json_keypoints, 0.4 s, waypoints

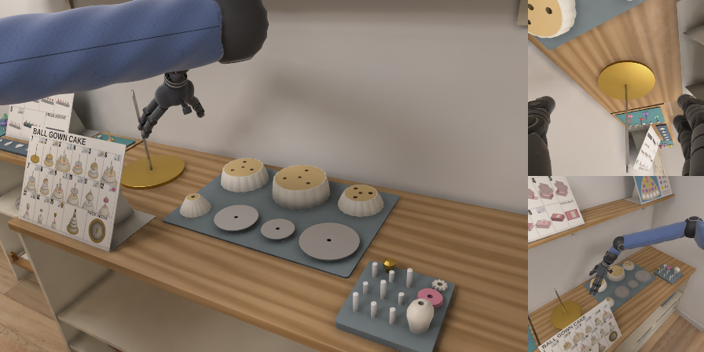R 899 -31 265, 28 51 -81, -88 48 -1, 152, tips 0 -92 177, 15 90 178, -15 90 178. Base. Camera -64 -999 788, 72 49 -49, 52 -85 -10
{"arm": {"points": [864.8, -91.5, 363.0, 974.3, -71.9, 265.8, 823.0, 10.6, 264.8], "thumb": [0.0, -91.9, 176.7], "index": [15.2, 90.3, 178.2], "middle": [-15.2, 90.3, 178.2]}, "base": [0.0, 0.0, 0.000]}

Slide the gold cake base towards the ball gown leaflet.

{"arm": {"points": [868.0, -83.3, 371.1, 970.3, -59.4, 273.9, 832.7, 14.9, 273.0], "thumb": [0.0, -79.3, 176.7], "index": [15.2, 78.1, 178.3], "middle": [-15.2, 78.1, 178.3]}, "base": [0.0, -0.1, 0.000]}
